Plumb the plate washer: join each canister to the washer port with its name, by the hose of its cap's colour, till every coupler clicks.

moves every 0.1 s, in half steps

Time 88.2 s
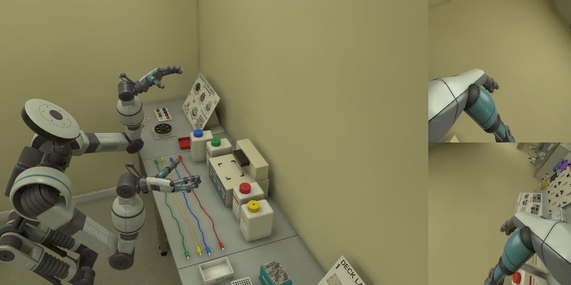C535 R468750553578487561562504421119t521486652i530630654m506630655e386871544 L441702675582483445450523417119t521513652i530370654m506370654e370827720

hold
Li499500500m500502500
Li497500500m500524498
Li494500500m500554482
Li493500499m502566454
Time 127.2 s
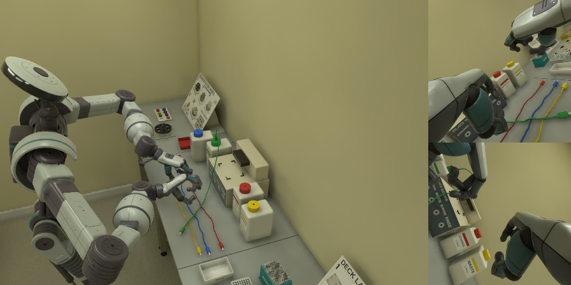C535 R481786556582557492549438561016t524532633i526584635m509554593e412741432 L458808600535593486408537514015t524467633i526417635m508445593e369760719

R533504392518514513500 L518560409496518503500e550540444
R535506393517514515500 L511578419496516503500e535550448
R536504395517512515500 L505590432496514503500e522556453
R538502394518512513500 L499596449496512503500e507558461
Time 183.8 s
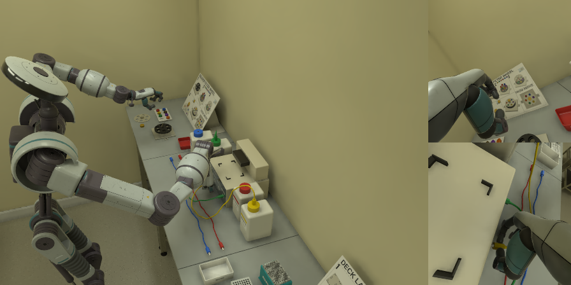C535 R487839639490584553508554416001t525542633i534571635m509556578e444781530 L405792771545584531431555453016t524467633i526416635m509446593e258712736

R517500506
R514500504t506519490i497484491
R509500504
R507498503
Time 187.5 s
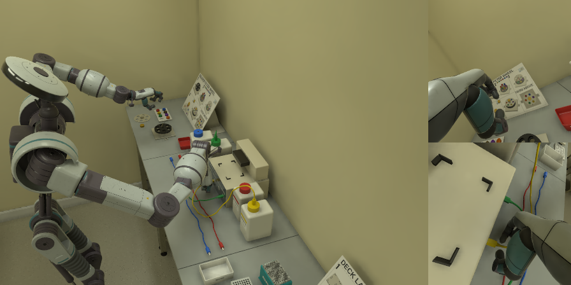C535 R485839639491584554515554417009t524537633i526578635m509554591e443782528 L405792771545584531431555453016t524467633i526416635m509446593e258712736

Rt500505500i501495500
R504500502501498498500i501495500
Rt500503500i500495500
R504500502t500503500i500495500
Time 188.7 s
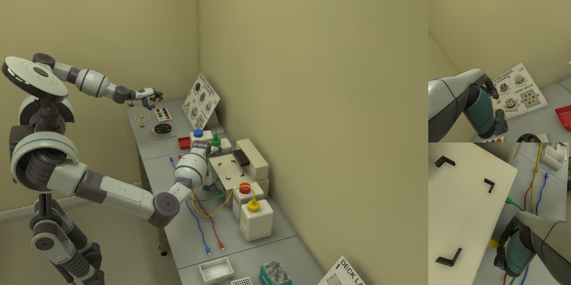C535 R486839639491584554516555418000t524547633i528567635m509555589e444782528 L405792771545584531431555453016t524467633i526416635m509446593e258712736

R510496502m500500496
R514498504m500500496
R518500504m500500496
R520500505e506488507
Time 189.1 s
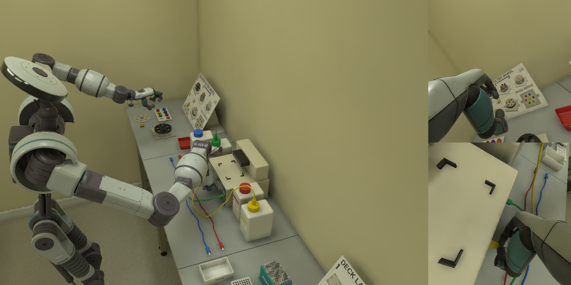C535 R487839639491584554516555418000t524547633i528567636m509555583e444782529 L405792771545584531431555453016t524467633i526416635m509446593e258712736

R522500506m500500496
R522500506
hold
Rm500501498
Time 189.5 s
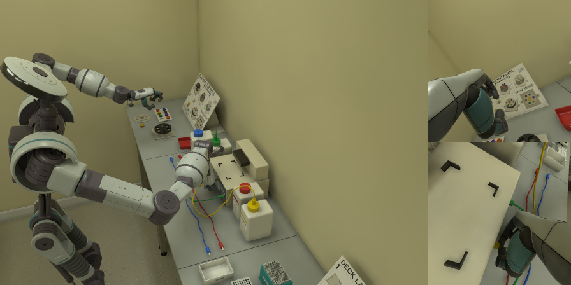C535 R488839640491584554516555418000t521547633i528567636m509555580e444781530 L405792771545584531431555453016t524467633i526416635m509446593e258712736

hold
hold
R508500502
R503500499
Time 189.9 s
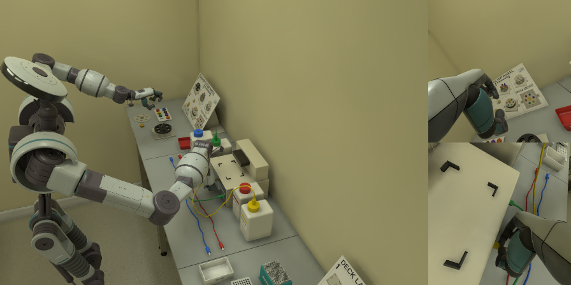C535 R488839640492584554515555418000t522547633i528567636m509556578e444781530 L405792771545584531431555453016t524467633i526416635m509446593e258712736

R499500497
R497500496
R496500498
hold
hold
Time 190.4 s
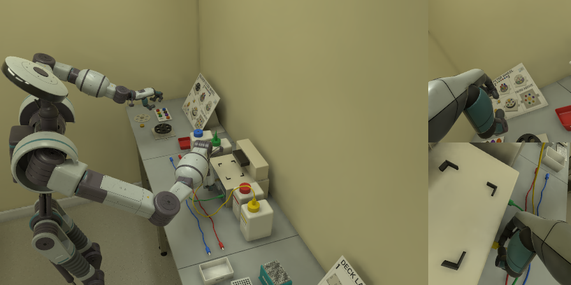C535 R488839640491584554515555418000t522547633i528566636m509556578e444781529 L405792771545584531430555453016t524467633i526416635m509446593e258712736

R500502500
R502502501t504512493i502489492m500499504
R503500499t503499499i500503498m500498509
R503500499t502491501i498512500m500501510
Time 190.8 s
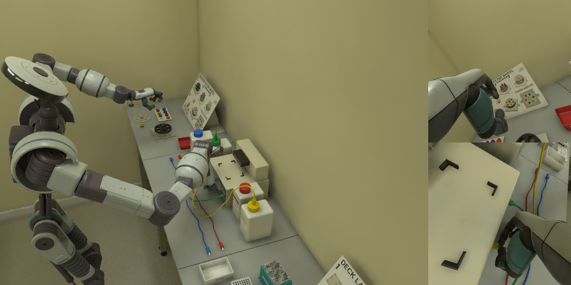C535 R488839640491584554516555418000t522546632i528569635m509554585e444781529 L405792771545584531431554453016t524467633i526416635m509446593e258712736

Rt502489501i498514500m500499509
R501498498t502489501i498511501m500500507
R495490491t500496500i499504500
R488480483
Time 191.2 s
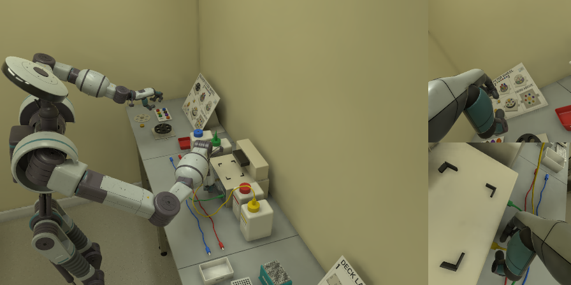C535 R488838638491584554516554418012t524535633i526581635m509554593e444781528 L405792771545584531430554453016t524467633i526416635m509446593e258712736

R480466471
R475452460t500499500i500501500
R472438447e507482442
R466430445t500498500i499502500e508476440
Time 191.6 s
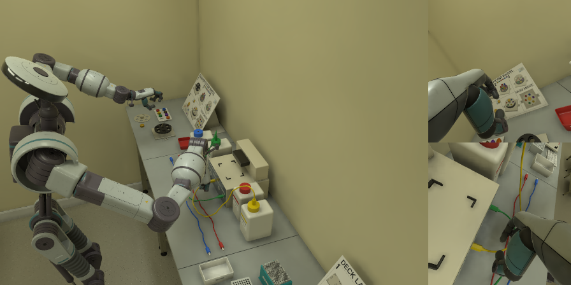C535 R482827629492584554516555418013t524535633i526582635m509554593e445779519 L405792771545584531431555453016t524467633i526416635m509446593e258712736

R457424456497492496500t500498500
R446424475495482491500
R442434502493474488500i500501500
R443446524490468484500t500499500
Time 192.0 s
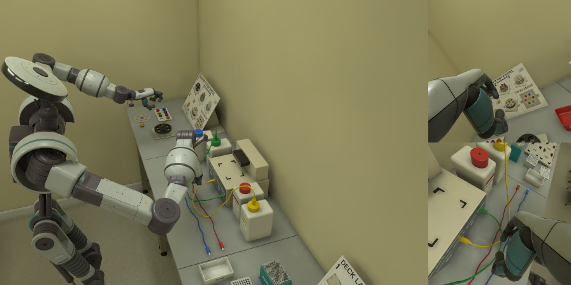C535 R471813626492586550531550419015t524534633i526583635m509554593e447774511 L405792771545584531431555453016t524467633i526416635m509446593e258712736

R447458539489466482500
R448464544489468482500e524448542
R450466545491468482500e529432542
R450464545491468481500e525436545
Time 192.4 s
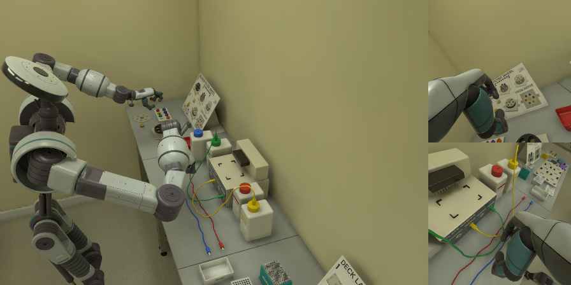C535 R461805634494591542555538426016t524533633i526584635m509554593e451764520 L405792771545584531431555453016t524467633i526416635m509446593e258712736

R450472545491468481500e523434550
R454474547491468481500e519434553
R457476549491468481500e511448556
R457486550491468482500e505468560
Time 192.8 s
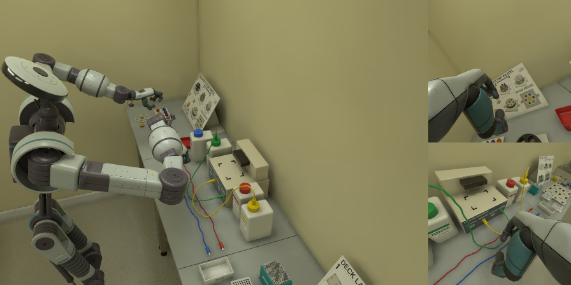C535 R451800644499594534576523439016t524533633i526584635m509554593e455752531 L405792771545584531430554453016t524467633i526416635m509446593e258712736

R460490552491468482500e502474563
R464492554491468481500e500472562
R465498556491468481500e495474562
R467504557491468481500e494476561
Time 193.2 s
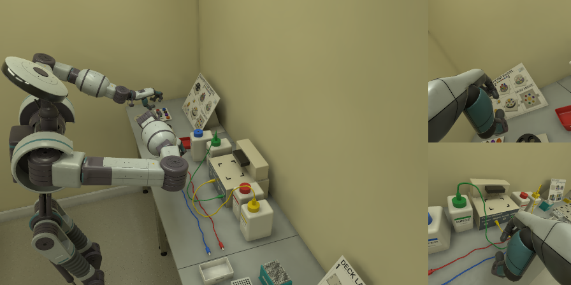C535 R444800655505596528590508457016t524533633i526584635m509554593e455746544 L405792771545584531431555453016t524467633i526416635m509446593e258712736

R470510559491468481500e492478560
R474516561492468479500e492480560
R475522563492468479500e487484560
R477530564491468481500e486488559
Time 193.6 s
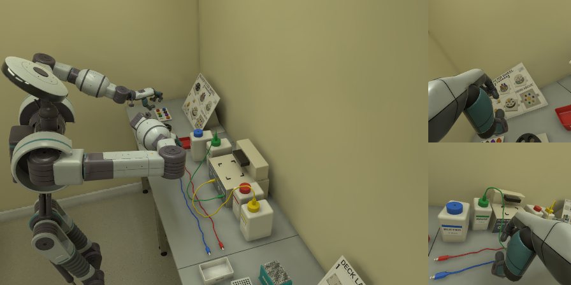C535 R438804668513597523597492479016t524533633i526584635m509554593e453742557 L405792771545584531430554453016t524467633i526416635m509446593e259712736

R479536568493468481500e484492559
R480548566493468481500e482500558
R479560565493468481500e475524554
R479572565493470481500
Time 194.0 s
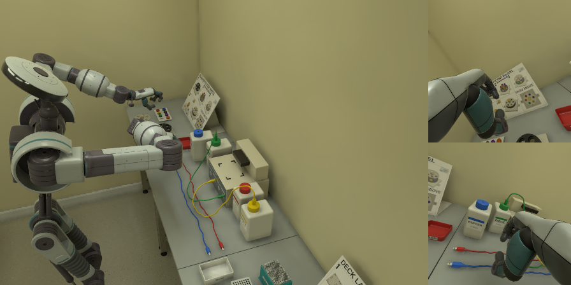C535 R434814682521596520597478503016t524533633i526584635m509554593e449742570 L405792771545584531431555453016t524467633i526416635m509446593e258712736

R478588561494472484500e469562543
R481596555496476485500e464598525
R483598545499480488500e459630503
R486590535500486491500e454634490
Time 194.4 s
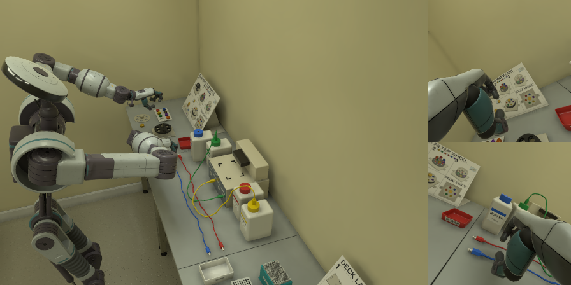C535 R431833693527594519593469519016t524533633i526584635m509554593e441760577 L405792771545584531431554453016t524467633i526416635m509446593e258712736

R492574523501490494500e460610486
R494554513502494496500e469580486
R499526506e484542488
R500512500
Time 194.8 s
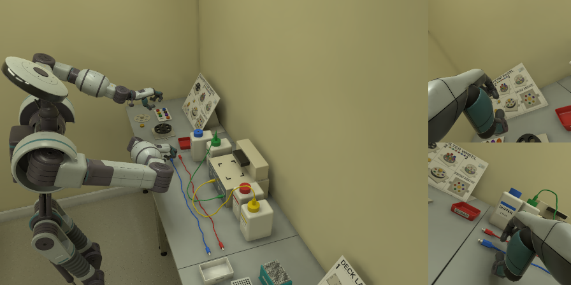C535 R430842696529594520592467523016t524533633i526584635m509554593e434777575 L405792771545584531431555453016t524467633i526416635m509446593e258712736

R503502499503500499500
hold
hold
hold
hold
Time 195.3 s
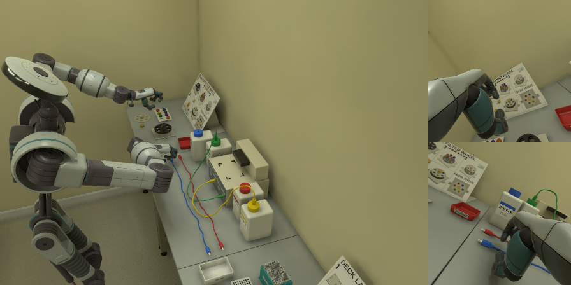C535 R430843696529594520592467523016t524533633i526584635m509554593e434778575 L405792771545584531431555453016t524467633i526416635m509446593e258712736

R501502507497500507500e492518494
R506506516494498517500e485534491
R511510525491496524500e479540493
R511512527490496531500e478536501
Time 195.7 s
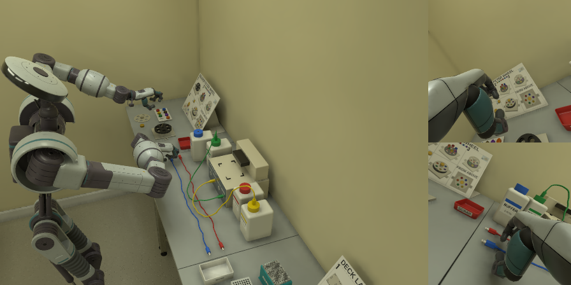C535 R431844699516597516595480526016t524533633i526584635m509554593e431783574 L405792771545584531430555453016t524467633i526416635m509446593e258712736

R511512529489496533500e482520509
R511514527491496529500e488506516
R506516520495498520500e491502514
R499520511499500511500e493506506
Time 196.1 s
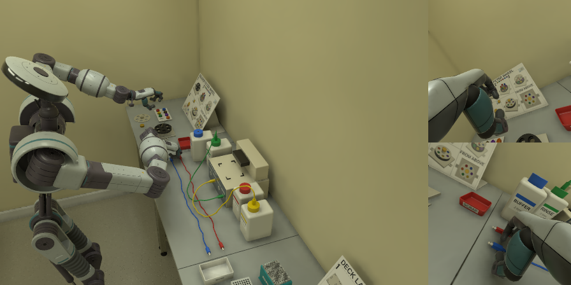C535 R432848704497599510596500528016t524533633i526584635m509554593e428785576 L405792771545584531431554453016t524467633i526416635m509446593e258712736

R496522500500500504500
R496518498
hold
R500504500
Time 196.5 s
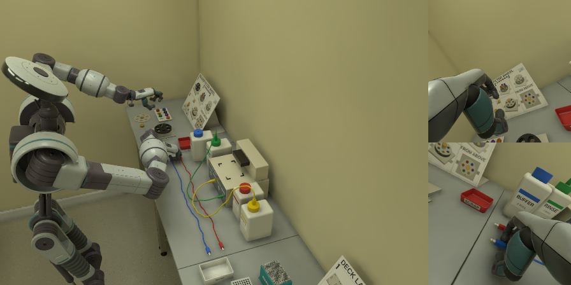C535 R431851704496599510596501528016t524533633i526583635m509554593e427787577 L405792771545584531431555453016t524467633i526416635m509446593e258712736

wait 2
Rt500501500i500499500
Rt500505500i500495500
hold
Ri500495500
Ri500496500
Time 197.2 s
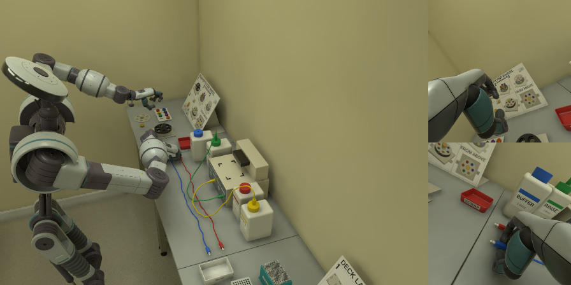C535 R431851704497599510596501528009t524537633i526579635m509554593e427787576 L405792771545584531431555453016t524467633i526416635m509446593e258712736

Ri500496500
Rt500501500i500496500
Rt500502500i500496500
Rt500504500i500496500
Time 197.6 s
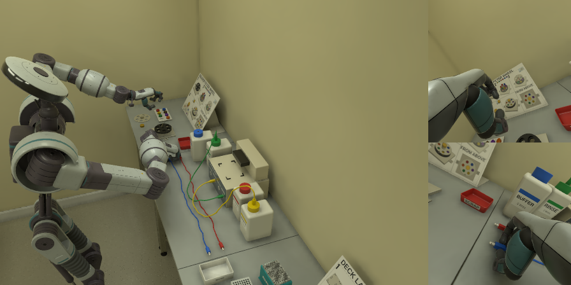C535 R431851704497599510596501528006t524539633i527574635m509554593e427787576 L405792771545584531431555453016t524467633i526416635m509446593e258712736

R500502500t500503499i500498499m500500499
R500504500t502510495i502491495m500500496
Rt502516492i503485491
R499504502t502518491i503483491m500500496
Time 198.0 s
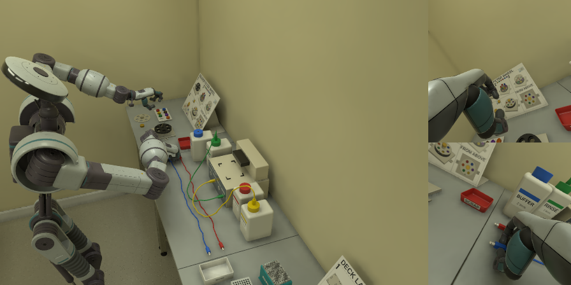C535 R431851704496599510596501528002t524541632i527572634m509555590e427787576 L405792771545584531431555453016t524467633i526416635m509446593e258712736

R499504502t502518492i503483491m500500496
Rm500500496
Rt503518492m500500496
R500506500t504518492i496484492m500500496
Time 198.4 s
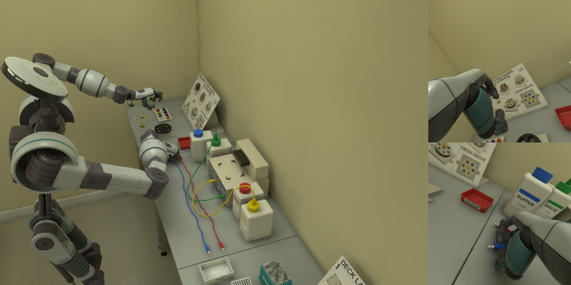C535 R431851704496599510596501528000t522542632i536569633m509555585e427787577 L405792771545584531431555453016t524467633i526416635m509446593e258712736

hold
Rt507518491m500500496
hold
hold
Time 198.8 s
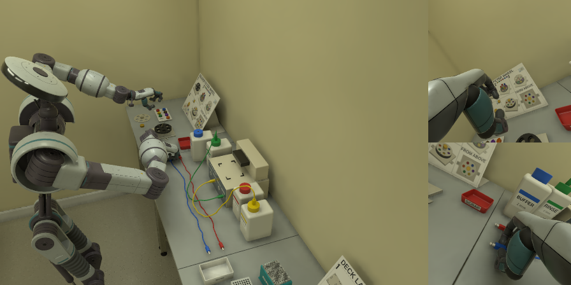C535 R431851704497599511596500528000t522542632i527571635m509555580e427787577 L405792771545584531431555453016t524467633i526416635m509446593e258712736

Rt506518492m500501498
R503500499498500499500
R501480498495498496500
R501458498493492488500
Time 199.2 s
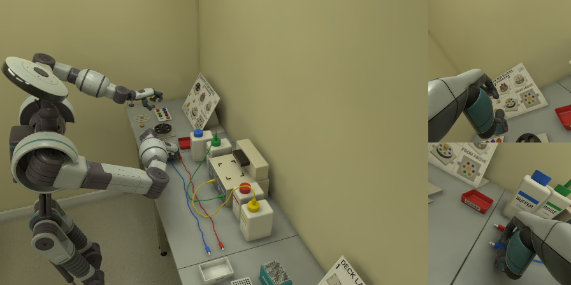C535 R431848703498600509596499529001t524542632i527571636m509556579e427787577 L405792771545584531430554453016t524467633i526416635m509446593e259712736

R499438502490486480500e518452517
R496434500486482474500e520442523
R496432500482480472500e515448525
R496436500482478472500e505474518
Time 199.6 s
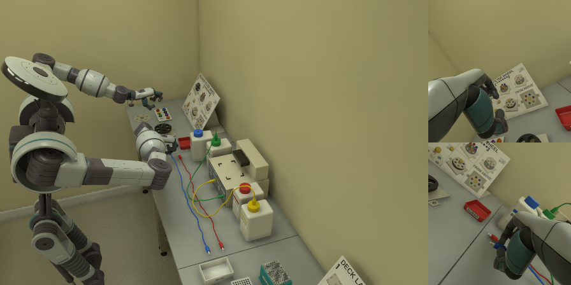C535 R431834703517599499589485543001t524542632i527571636m509556579e431777580 L405792771545584531431555453016t524467633i526416635m509446593e258712736

R496434500482480472500e503476517
R496436500482480472500e504476515
R496434500482480472500e502480514
R498438499482480472500e506474511
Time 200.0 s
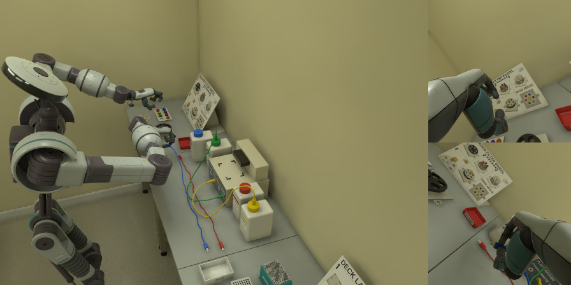C535 R431820703537593492578474558001t524542632i527571636m509556578e432772583 L405792771545584531430555453016t524467633i526416635m509446593e258712736

R498436499485480471500e505478509
R500438500485480471500e506480507
R500444500484480473500i504483489e503492504
R504446502482480472500e504490502
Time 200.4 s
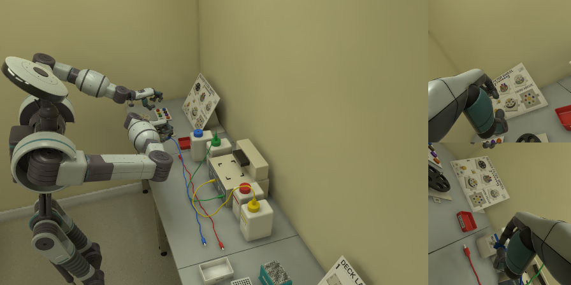C535 R432807702556582489562467571001t524542632i527571635m509556578e433768585 L405792771545584531431555453016t524467633i526416635m509446593e258712736

R506448501482480472500e503494499
R510452502483480470500e508488497
R514456504485480471500e511482494
R518458504485480471500e513484491
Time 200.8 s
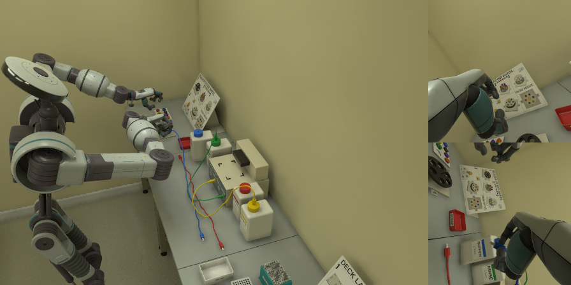C535 R435796703574567489544465583001t524542632i527571635m509556578e435766584 L405792771545584531431555453016t524467633i526416635m509446593e258712736

R522460504484480473500e511492485
R526470506484480473500e510502483
R533472509485480471500e512502479
R539480511485478471500e511508476
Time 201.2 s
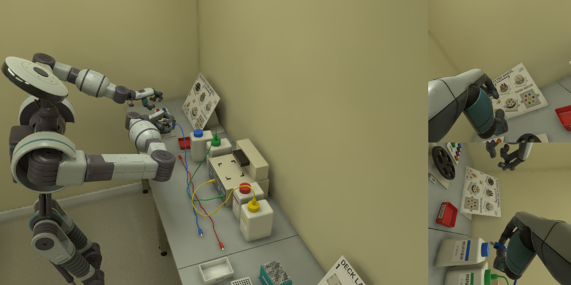C535 R442789705587549494524469592001t524542632i527571635m509556578e437765581 L405792771545584531430555453016t524467633i526416635m509446593e258712736

R545484512485478471500e513504473
R551490515485478471500e512508470
R554494516485478471500e515496472
R561500515484480473500
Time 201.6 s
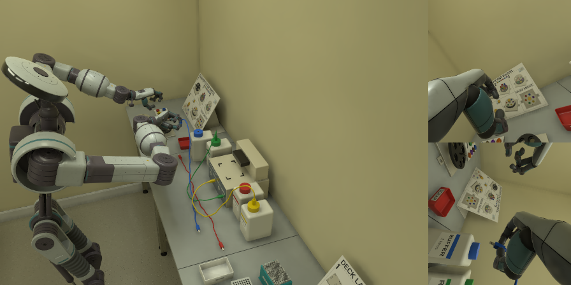C535 R453786708595530502505477597001t524542633i527571635m509556578e439766575 L405792771545584531430555453016t524467633i526416635m509446593e258712736

R570498515484480473500
R578502517486480474500
R587506516487480476500e524462476
R582508514489484482500e519466482
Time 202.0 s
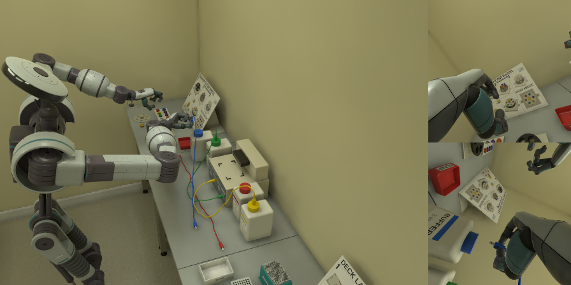C535 R469785712598512513489489599001t524542633i527571635m509556578e444759571 L405792771545584531431555453016t524467633i526416635m509446593e258712736

R564506510494490489500e512476488
R538506504497494496500e505490494
R514504502
hold
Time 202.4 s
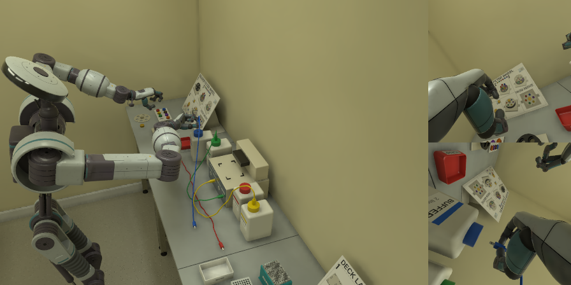C535 R476786713598509516485491598001t524542633i527571635m509556578e446756569 L405792771545584531431555453016t524467633i526416635m509446593e258712736

hold
hold
hold
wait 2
R498516504495500497500
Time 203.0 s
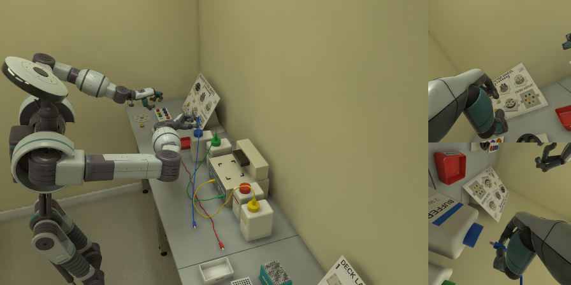C535 R476786713598509516485491598001t524542633i527571635m509556578e446756569 L405792771545584531431555453016t524467633i526416635m509446593e258712736

R496530505490500498500
R496536505490500498500
R500530500
R501524498
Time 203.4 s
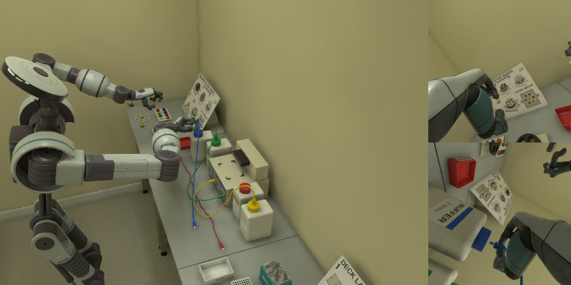C535 R475792714598509515485497599001t524542633i527571635m509556578e444758571 L405792771545584531431555453016t524467633i526416635m509446593e258712736

R501516498
R500508500
R500510500e498498504
R500510500
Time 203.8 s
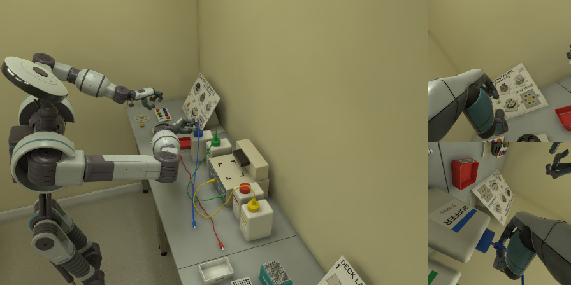C535 R475794714598508515485497599001t524542632i527571635m509556578e444759571 L405792771545584531431555453016t524467633i526416635m509446593e258712736

R502510501
hold
hold
hold
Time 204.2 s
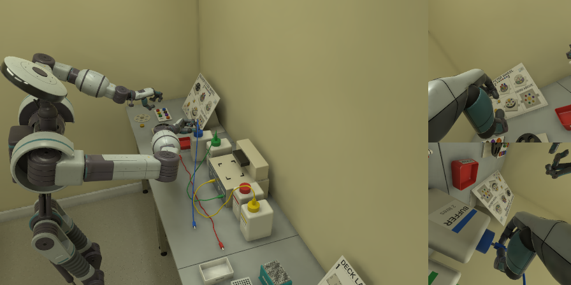C535 R475794714598509515485497599001t523543632i527571635m509556578e444758571 L405792771545584531430555453016t524467633i526416635m509446593e258712736

R502500501
R504494502t506517492i504482488
R505494503503500495500
R505496503504500491500
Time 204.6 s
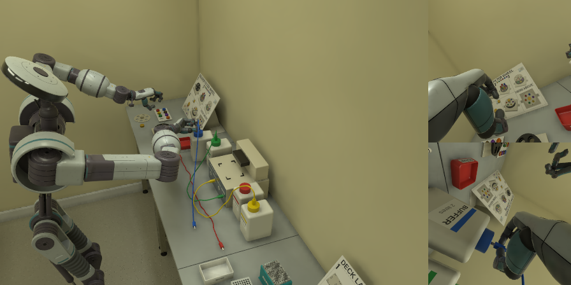C535 R476793714599508515485496599001t525542633i527571635m509556578e444758571 L405792771545584531430554453016t524467633i526416635m509446593e258712736

R502504501503500493500
R500506500
R500512500
R500514500
